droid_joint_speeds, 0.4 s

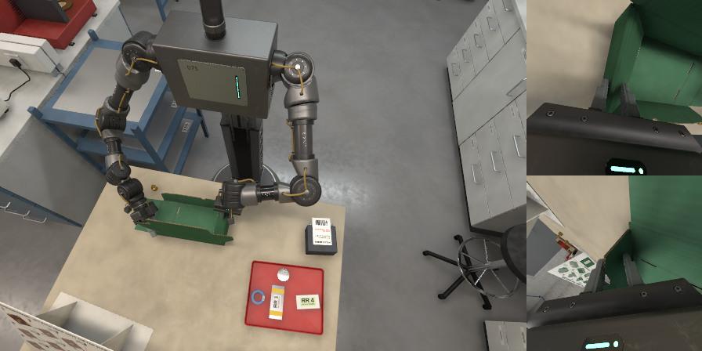R joints 16 39 -39 90 -26 -13 -22, 547 -221 914, 60 54 -59, -71 1 -70, 32. L joints 56 18 -86 102 -74 -42 -14, 433 58 936, 19 -18 -96, 4 -98 20, 22. Torso joints 936. Base. Camera 755 279 2036, -44 -8 -89, -19 98 0

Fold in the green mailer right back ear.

[0.00, 0.00, 0.00, 0.01, -0.01, -0.01, 0.01, 0.72, 0.18, -0.26, -0.27, -0.22, -0.23, 0.09, 0.31, 0.67, -0.004, 0.000, 0.000, 0.000]
